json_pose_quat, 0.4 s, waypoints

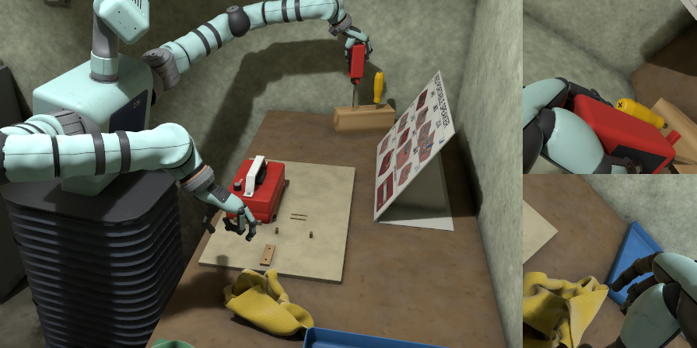R 530 -317 172, 0 0 -100, 100 -3 0, 42, tips 13 2 98, 13 76 99, 6 36 62. L 632 573 245, -1 11 -99, -92 -40 -4, 37, tips 13 -13 104, 20 -62 105, 5 -62 105. Base. Camera 834 -1054 769, -27 82 -50, 95 30 -1
{"right": {"position": [0.530, -0.317, 0.172], "rotation": [0.000, -0.716, -0.698, 0.001], "gripper": 0.042, "thumb": [0.013, 0.002, 0.098], "index": [0.013, 0.076, 0.099], "middle": [0.006, 0.036, 0.062]}, "left": {"position": [0.632, 0.573, 0.245], "rotation": [0.044, -0.836, 0.546, 0.034], "gripper": 0.037, "thumb": [0.013, -0.013, 0.104], "index": [0.020, -0.062, 0.105], "middle": [0.005, -0.062, 0.105]}, "base": [0.000, 0.000, 0.000]}

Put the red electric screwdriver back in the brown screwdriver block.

{"right": {"position": [0.530, -0.317, 0.173], "middle": [0.006, 0.037, 0.062]}, "left": {"position": [0.631, 0.573, 0.238], "rotation": [0.041, -0.834, 0.549, 0.036], "gripper": 0.021, "thumb": [0.013, -0.033, 0.100], "index": [0.019, -0.053, 0.103], "middle": [0.005, -0.051, 0.102]}}
